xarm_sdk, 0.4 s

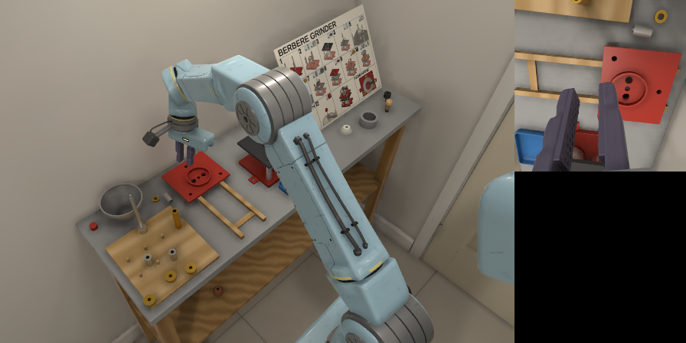R 647 -13 990, -8 24 -97, 95 31 0, 18. Base. Camera 19 331 1705, 49 -46 -74, -69 -73 0
arm.set_servo_cartesian([647.2, -12.7, 989.9, -179.7, -15.0, 107.8])
arm.set_gripper_position(213)
base.move(0.0, 0.0, 0.0)

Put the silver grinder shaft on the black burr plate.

arm.set_servo_cartesian([658.5, 81.0, 995.5, -180.0, -14.9, 114.7])
